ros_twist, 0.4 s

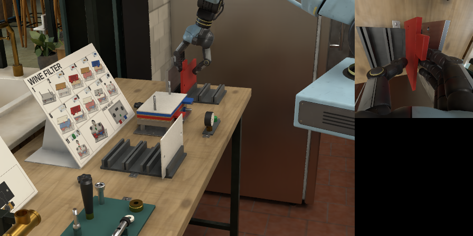R 835 -312 121, 30 9 -95, 90 29 31, 30, tips 0 -28 175, 30 25 178, 0 25 178, -30 26 178. Camera -209 1205 684, 54 -74 -39, -81 -58 -2

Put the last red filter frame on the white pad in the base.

twist: {linear: {x: 0.001, y: 0.000, z: -0.007}, angular: {x: 0.00, y: 0.00, z: 0.00}}
gripper: {position: 0.027}
thumb: {thumb_x: 0.000, thumb_y: 0.006, thumb_z: 0.001}
index: {index_x: 0.000, index_y: -0.008, index_z: 0.000}
middle: {middle_x: 0.000, middle_y: -0.006, middle_z: 0.000}
ring: {ring_x: 0.000, ring_y: -0.006, ring_z: 0.000}
